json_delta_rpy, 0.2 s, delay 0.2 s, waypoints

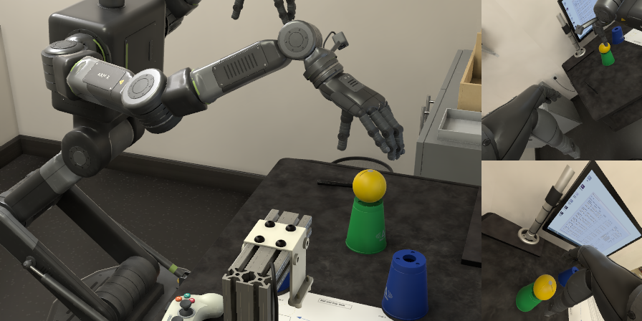R 747 -333 199, 17 -4 -98, 95 -25 18, 96, tips 15 -9 124, 21 102 125, 4 102 126, -12 103 122, -28 102 104. L 435 -47 329, 0 0 -100, -100 0 0, 96, tips 15 12 123, 21 -106 124, 4 -106 125, -13 -107 122, -28 -104 102. Camera 992 -1503 767, -35 82 -45, 93 38 -2

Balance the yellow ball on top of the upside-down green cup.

{"right": {"position": {"x": -21.4, "y": 5.2, "z": 32.9}, "rotation": {"roll": 0.2, "pitch": 0.0, "yaw": 0.0}, "thumb": {"thumb_x": 0.0, "thumb_y": -0.3, "thumb_z": 0.4}, "index": {"index_x": -0.1, "index_y": 0.1, "index_z": 0.5}, "middle": {"middle_x": 0.1, "middle_y": 0.2, "middle_z": 0.0}, "ring": {"ring_x": 0.0, "ring_y": 0.2, "ring_z": 0.0}, "little": {"little_x": -0.1, "little_y": 0.2, "little_z": -0.3}}, "left": {"position": {"x": -0.1, "y": -0.3, "z": 0.0}, "rotation": {"roll": -0.1, "pitch": -0.1, "yaw": 0.0}}}
